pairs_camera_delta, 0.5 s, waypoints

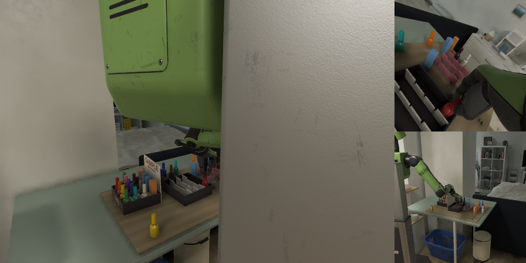R 36 181 924, 2 97 25, 49 -23 84, 6, tips 14 35 124, 24 57 125, 6 56 124, -10 43 57. Base. Camera 1310, 0 -98 -22

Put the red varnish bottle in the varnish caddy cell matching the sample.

position x=+0 y=+9 z=+2 rotation rx=-0.2 ry=-1.3 rz=+0.2 grip=-6 thumb thumb_x=+1 thumb_y=+7 thumb_z=-2 index index_x=-1 index_y=-5 index_z=-2 middle middle_x=+0 middle_y=-2 middle_z=-1 ring ring_x=+0 ring_y=-1 ring_z=+0 | base forward=+0 left=+0 turn_left=+0.0
